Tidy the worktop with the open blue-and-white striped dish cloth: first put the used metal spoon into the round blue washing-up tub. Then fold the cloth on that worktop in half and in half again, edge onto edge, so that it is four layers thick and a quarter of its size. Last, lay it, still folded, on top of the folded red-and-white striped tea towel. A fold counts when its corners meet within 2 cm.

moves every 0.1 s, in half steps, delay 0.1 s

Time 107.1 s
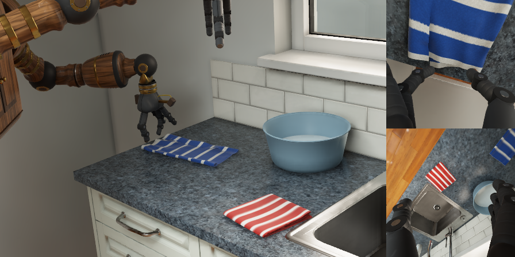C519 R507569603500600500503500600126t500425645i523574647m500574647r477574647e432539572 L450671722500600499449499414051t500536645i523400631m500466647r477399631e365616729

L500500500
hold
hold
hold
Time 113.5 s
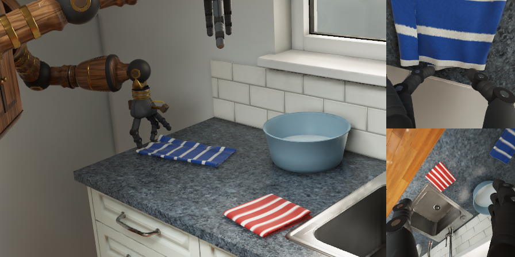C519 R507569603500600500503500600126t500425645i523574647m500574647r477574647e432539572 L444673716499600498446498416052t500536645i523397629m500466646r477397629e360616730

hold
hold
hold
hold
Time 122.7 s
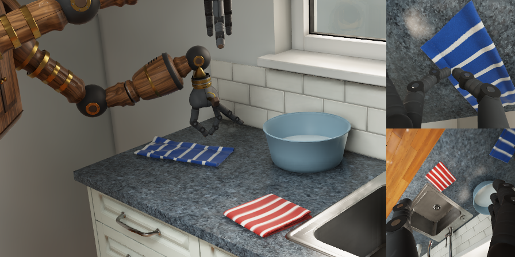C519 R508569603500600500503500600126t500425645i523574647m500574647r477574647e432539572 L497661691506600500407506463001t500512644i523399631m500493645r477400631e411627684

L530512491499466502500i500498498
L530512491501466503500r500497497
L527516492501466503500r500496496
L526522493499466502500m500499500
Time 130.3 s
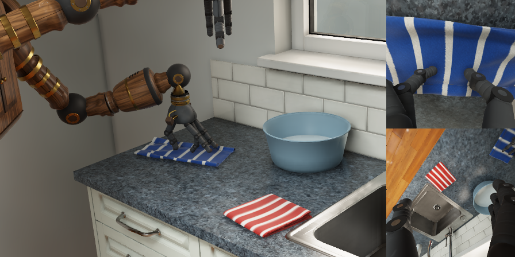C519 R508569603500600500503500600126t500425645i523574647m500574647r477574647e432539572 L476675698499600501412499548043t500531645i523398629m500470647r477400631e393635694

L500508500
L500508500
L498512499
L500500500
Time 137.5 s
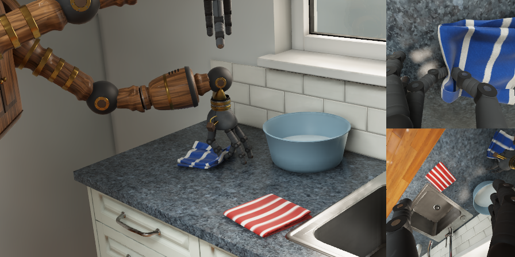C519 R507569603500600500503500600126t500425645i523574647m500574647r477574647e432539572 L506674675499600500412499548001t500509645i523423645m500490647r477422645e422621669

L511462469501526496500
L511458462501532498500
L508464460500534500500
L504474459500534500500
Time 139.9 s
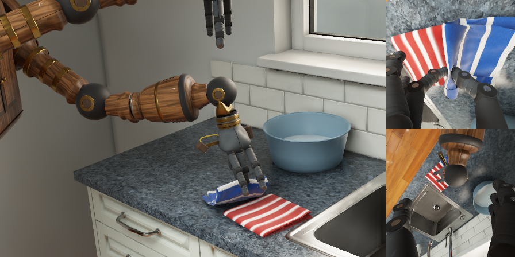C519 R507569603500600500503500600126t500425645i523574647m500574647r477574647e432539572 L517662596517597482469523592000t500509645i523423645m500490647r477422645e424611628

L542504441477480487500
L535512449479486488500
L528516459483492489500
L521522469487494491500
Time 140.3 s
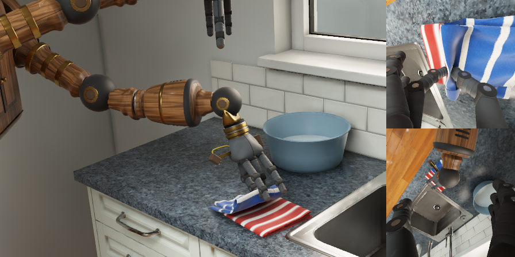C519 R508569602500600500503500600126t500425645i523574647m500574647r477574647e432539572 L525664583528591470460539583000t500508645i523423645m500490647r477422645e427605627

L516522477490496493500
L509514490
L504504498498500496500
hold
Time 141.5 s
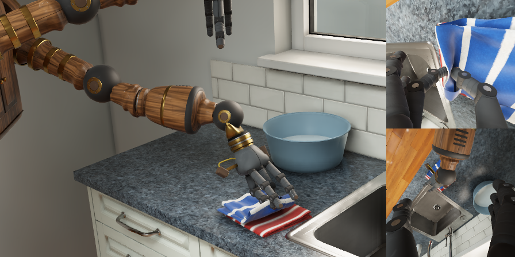C519 R508569603500600500503500600126t500425645i523574647m500574647r477574647e432539572 L530668576536585462460551576000t500508645i523423645m500490647r477422645e430599627

L504498493
L499500497498500499500
hold
hold
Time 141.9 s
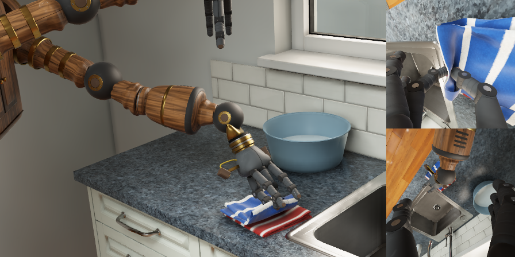C519 R508569602500600500503500600126t500425645i523574647m500574647r477574647e432539572 L532668574538583460461554574000t500508645i523423645m500490647r477422645e431597627

L500498500498500499500
L502496497t500495497i500496498m500510495r500496498
L503496495498500499500t500503499i500486492m500501498r500486492
L503494495497500498500t500511500i500480488m500492499r500484491
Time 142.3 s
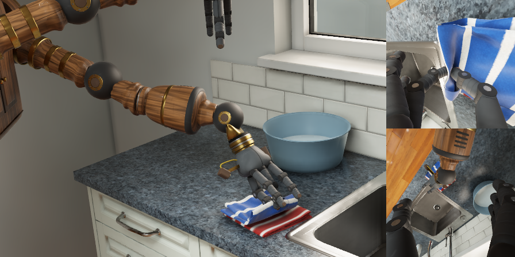C519 R507569603500600500503500600126t500425645i523574647m500574647r477574647e432539572 L532667574539582459461555574001t500509645i523421645m500490647r477421644e431597627

L504494493495500497500t500513501i500485491m500489500r500481488
L506492492494500494500t500512501i500487491r500486490
L509490490491500492500t500507500i500492493r500491493
L509492487488500489500t500503500m500498500
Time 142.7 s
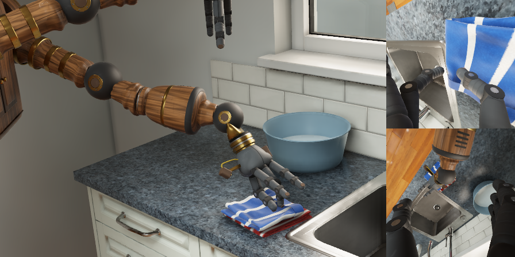C519 R508569602500600500503500600126t500425645i523574647m500574647r477574647e432539572 L533666572542579455463559571022t500520645i523402633m500481647r477400632e431598627

L508482488491500492500r500498498
L507472490
L503460495505500503500
L498454503510500509500
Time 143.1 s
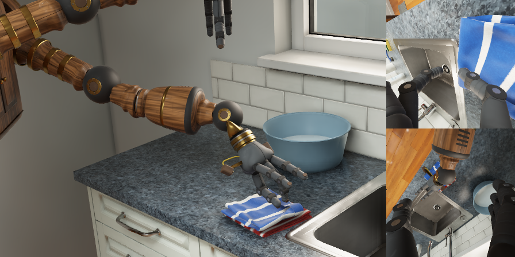C519 R508569603500600500503500600126t500425645i523574647m500574647r477574647e432539572 L535661570545575452466564569024t500522645i523398629m500480647r477398629e430600627

L495448525519504515500
L489450548525508517500
L486460556527514513500
L483474551525522510500
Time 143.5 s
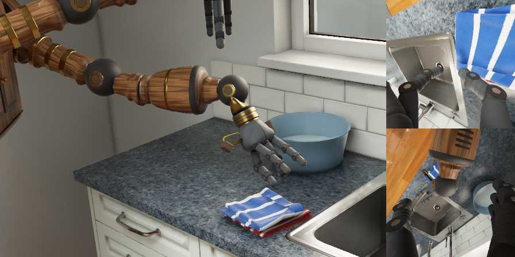C519 R507569602500600500503500600126t500425645i523574647m500574647r477574647e432539572 L534651577535586463463549579024t500522645i523398629m500480647r477398629e432595626

L483482544521526505500
L481492535519530501500
L480498530517532500500
L482500527516530498500
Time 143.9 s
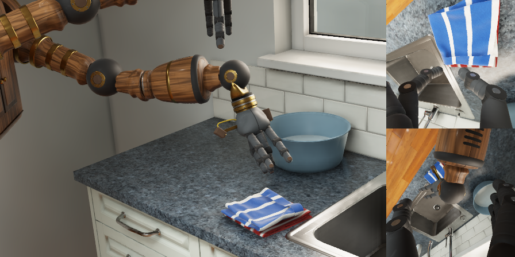C519 R508569603500600500503500600126t500425645i523574647m500574647r477574647e432539572 L530648586526592471480535592024t500522645i523398629m500480647r477398629e433596628

L482502527514530497500
L482502527515532496500
L480504525513532495500
L482504524512532496500
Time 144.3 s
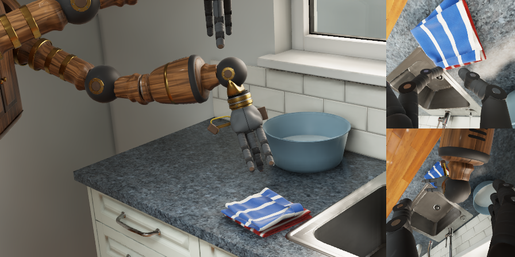C519 R508569603500600500503500600126t500425645i523574647m500574647r477574647e432539572 L526648592522594475505525597024t500522645i523398629m500480647r477398629e431600629

L480508525512532496500
L479508527512532496500
L478510526511532498500
L479510524509534497500
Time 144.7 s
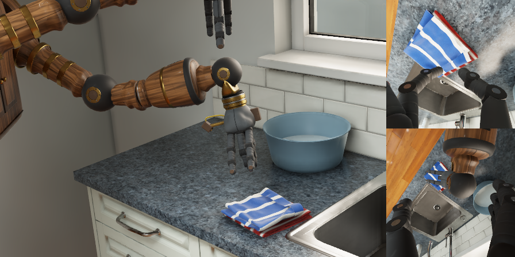C519 R508569602500600500503500600126t500425645i523574647m500574647r477574647e432539572 L521650598519596478529515594024t500522645i523398629m500480647r477398629e428606630

L478512526508534496500
L476516525508532496500
L476516525508532496500
L476516525508534496500
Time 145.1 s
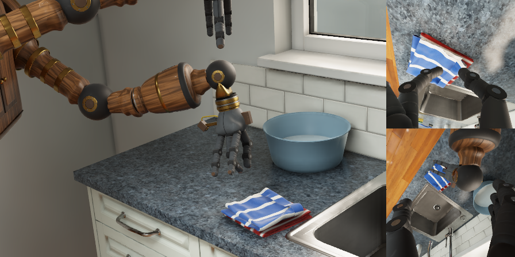C519 R508569603500600500503500600126t500425645i523574647m500574647r477574647e432539572 L516653604517596480553508584024t500522645i523398629m500480647r477398629e424613632

L476518525507534497500
L476518525505534496500
L476518525506534494500
L477516523506530494500
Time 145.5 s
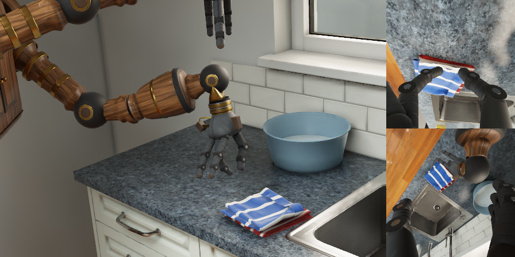C519 R508569602500600500503500600126t500425645i523574647m500574647r477574647e432539572 L511657609515597480574503567024t500522645i523398629m500480647r477398629e420619634

L485510514504518498500
hold
hold
hold
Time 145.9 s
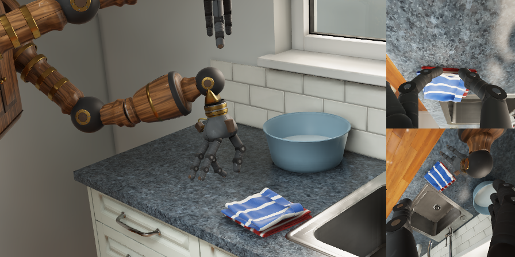C519 R507569603500600500503500600126t500425645i523574647m500574647r477574647e432539572 L508659612514597480581500558024t500522645i523398629m500480647r477398629e417622635

L493498481488502507500
L486498459477502513500
L485498454473502515500
L485500454473502515500
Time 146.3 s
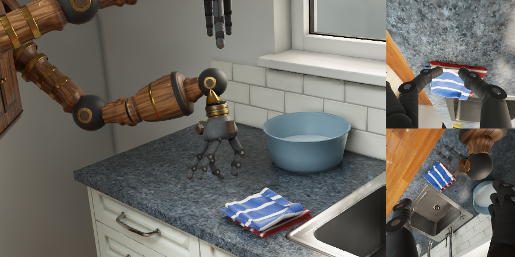C519 R507569603500600500503500600126t500425645i523574647m500574647r477574647e432539572 L506659606508595470581512557024t500522645i523398629m500480647r477398629e419621636

L486500457471502514500
L486500457472504513500
L486508457475504512500
L487514458481502511500
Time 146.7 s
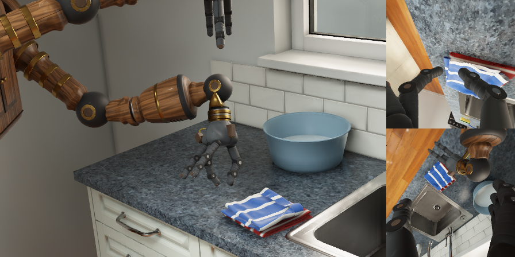C519 R508569603500600500503500600126t500425645i523574647m500574647r477574647e432539572 L503659596497587451580531551024t500522645i523398629m500480647r477398629e421620637

L492522468488500507500
L497524479
L500516490
hold
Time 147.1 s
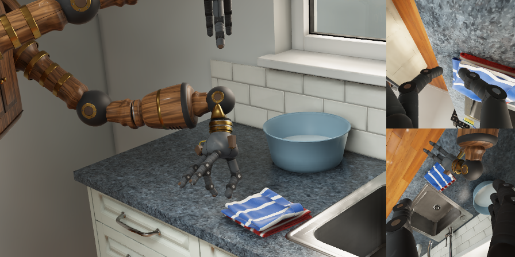C519 R508569602500600500503500600126t500425645i523574647m500574647r477574647e432539572 L502664589493583445579538548024t500522645i523398629m500480647r477398629e421618637

hold
hold
L500500500
L504502498
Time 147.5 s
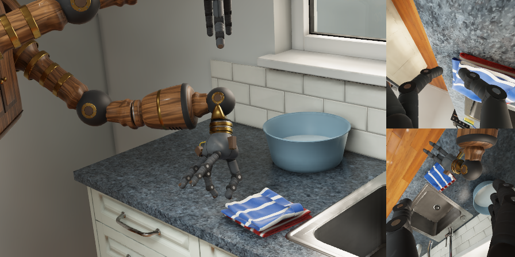C519 R507569603500600500503500600126t500425645i523574647m500574647r477574647e432539572 L502664589493583445579538548024t500522645i523398629m500480647r477398629e422618637

L508504496
L508504496
L508504496
L509504494
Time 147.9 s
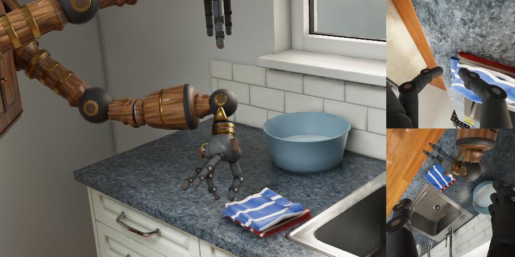C519 R508569602500600500503500600126t500425645i523574647m500574647r477574647e432539572 L504665588493583445579538548024t500522645i523398629m500480647r477398629e423617637

L508504496
L505504496
L504504498
L500506500
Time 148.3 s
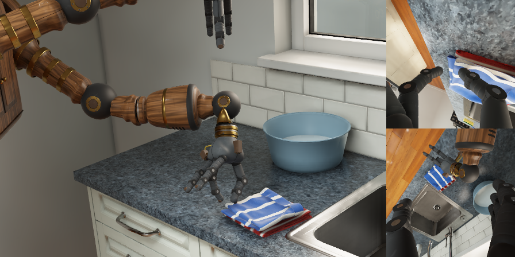C519 R508569602500600500503500600126t500425645i523574647m500574647r477574647e432539572 L505667587493583445579538548024t500522645i523398629m500480647r477398629e425614637

L499506502
L500506500
L500504500
L498504499
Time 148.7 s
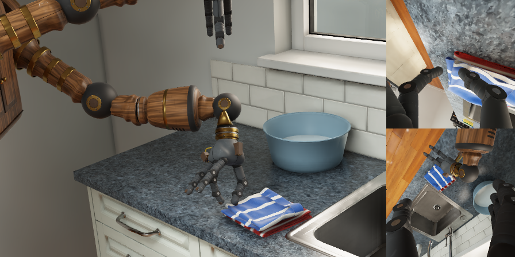C519 R507569603500600500503500600126t500425645i523574647m500574647r477574647e432539572 L506668587493583445579538548024t500522645i523398629m500480647r477398629e426613637

L498504499
L498504499
L500504500
L500504500
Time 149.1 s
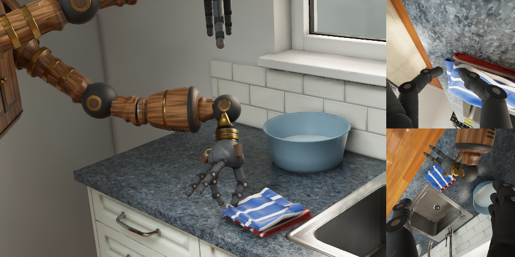C519 R507569603500600500503500600126t500425645i523574647m500574647r477574647e432539572 L505669587493583445579538548024t500522645i523398629m500480647r477398629e426613637

L497504501
L498506499
L498508499
L500500500500500500500
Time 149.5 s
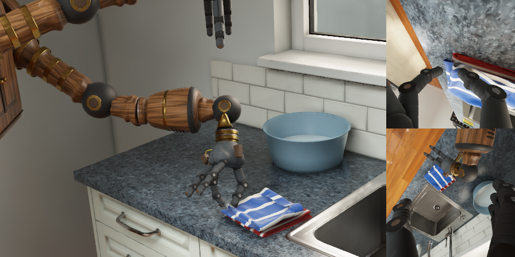C519 R507569603500600500503500600126t500425645i523574647m500574647r477574647e432539572 L506670587494583445579538548023t500520644i523398629m500480647r477398629e426613637

L498498499
hold
hold
Lt500502501
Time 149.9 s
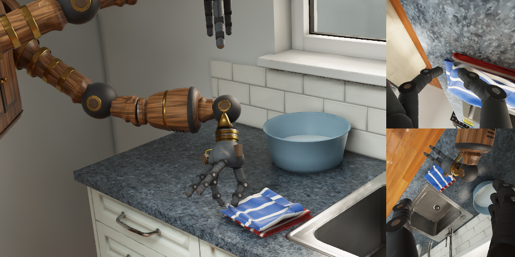C519 R508569602500600500503500600126t500425645i523574647m500574647r477574647e432539572 L506669587494583445579538548023t500521645i523398629m500480647r477398629e425613637

hold
hold
L495502497t500502500
L490502493
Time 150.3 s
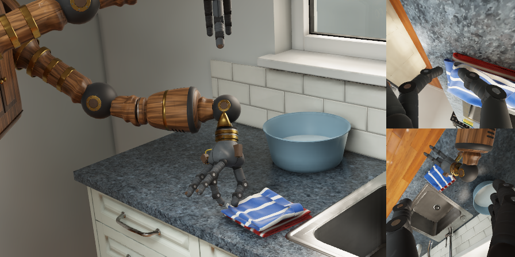C519 R507569603500600500503500600126t500425645i523574647m500574647r477574647e432539572 L506669587494583445579538548024t500521645i523398629m500480647r477398629e425613637

L486500493
L486500493
L492502494
L497502498
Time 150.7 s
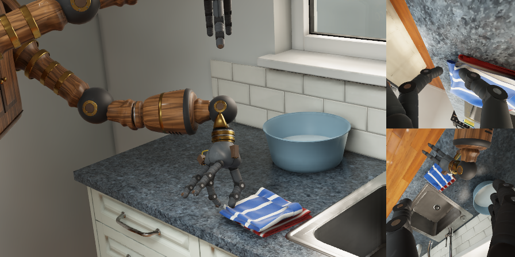C519 R507569602500600500503500600126t500425645i523574647m500574647r477574647e432539572 L503669586494583445579538548025t500523645i523398629m500480647r477398629e423616636

hold
hold
L493502496t500500501
L488500492
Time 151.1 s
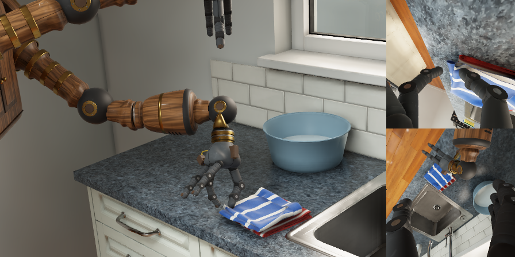C519 R508569603500600500503500600126t500425645i523574647m500574647r477574647e432539572 L503669586494583445579538548025t500523645i523398629m500480647r477398629e423617635

L490498493
L495494497t500499500
L501482503
L505472513
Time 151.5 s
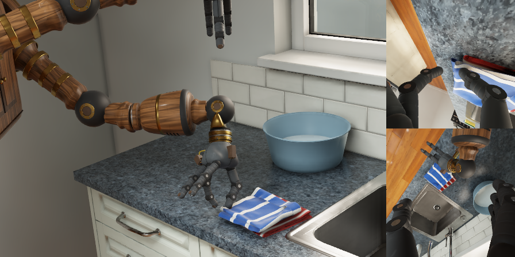C519 R507569602500600500503500600126t500425645i523574647m500574647r477574647e432539572 L501668585494583445579538548025t500523645i523398629m500480647r477398629e421618634

L509466533
L510468546
L508480532
L502494511
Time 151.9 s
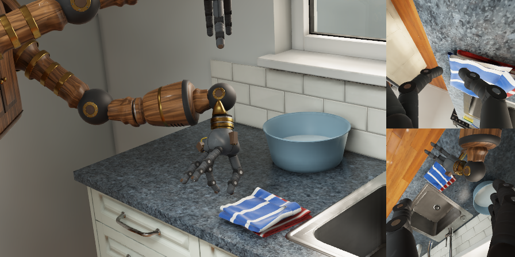C519 R507569602500600500503500600126t500425645i523574647m500574647r477574647e432539572 L504662592494583445579538548025t500522645i523398629m500480647r477398629e422618638

hold
hold
L500472522506494499500t500504500m500496500
L499444545511488498500t500512500m500488500
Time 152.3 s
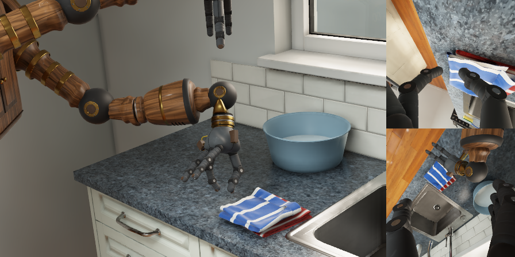C519 R508569602500600500503500600126t500425645i523574647m500574647r477574647e432539572 L504661593494583445579538549025t500522645i523398629m500480647r477398629e423618638

L497436558512484496500t500520500m500480500
L494436563512484496500t500524500m500476500
L487440569507486493500
L484444574503486488500t500512499
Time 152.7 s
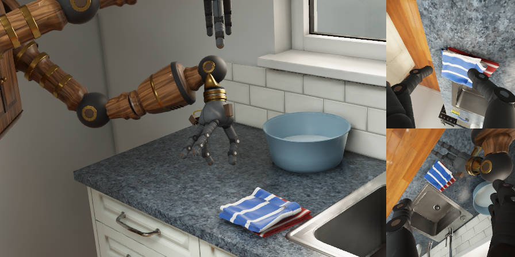C519 R507569603500600500503500600126t500425645i523574647m500574647r477574647e432539572 L503647606504588452574530561064t500541646i523398629m500459647r477397629e420621641

L482446577501486488500
L481446581499486487500
L478446582497486486500
L478450575497486486500
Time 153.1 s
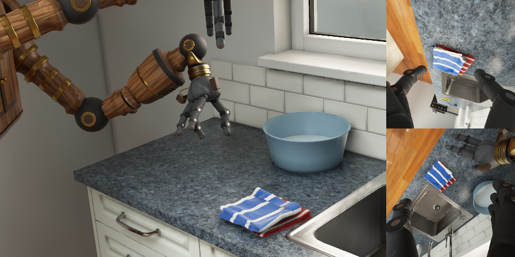C519 R508569602500600500503500600126t500425645i523574647m500574647r477574647e432539572 L499635624518587454569522569079t500549645i523398629m500453647r477397629e416628651

L489470545
L495492514501498498500
hold
L502500497500500500500
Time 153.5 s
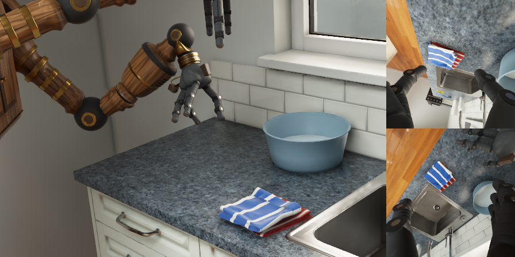C519 R507569603500600500503500600126t500425645i523574647m500574647r477574647e432539572 L497629633525585455566519572079t500549645i523398629m500453647r477398629e414630661

hold
L499498502
hold
hold
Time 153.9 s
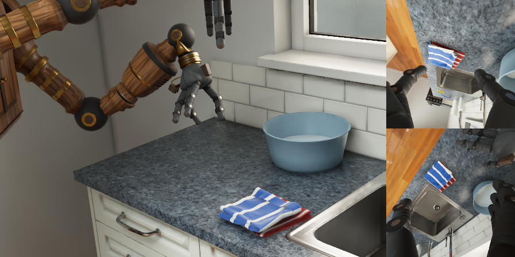C519 R507569603500600500503500600126t500425645i523574647m500574647r477574647e432539572 L497629632525585454566519572079t500549645i523398629m500453647r477397629e414630661

hold
hold
hold
hold
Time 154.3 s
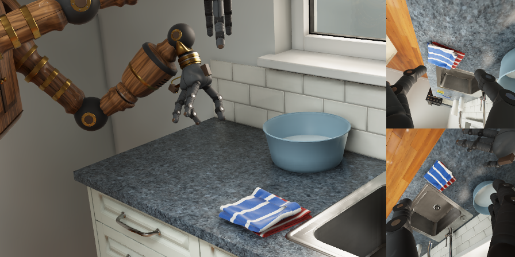C519 R508569602500600500503500600126t500425645i523574647m500574647r477574647e432539572 L497629632525585454566519572079t500549645i523398629m500453647r477397629e414630661

hold
hold
hold
hold
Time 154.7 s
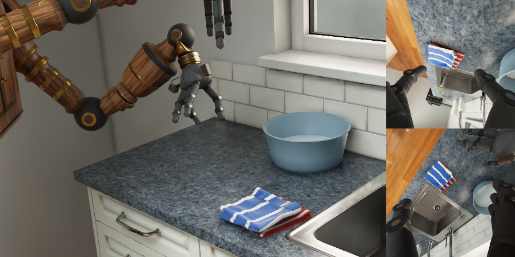C519 R507569603500600500503500600126t500425645i523574647m500574647r477574647e432539572 L497629632525585454566519572079t500549645i523398629m500453647r477398629e414630661

hold
hold
hold
hold
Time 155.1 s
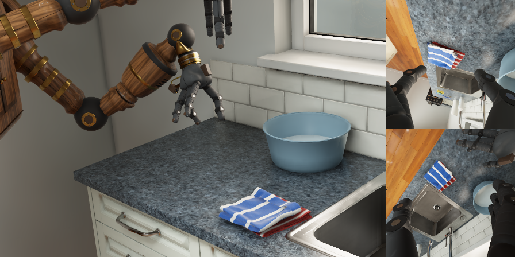C519 R507569602500600500503500600126t500425645i523574647m500574647r477574647e432539572 L497629632525585454566519572079t500549645i523398629m500453647r477397629e414630661

done
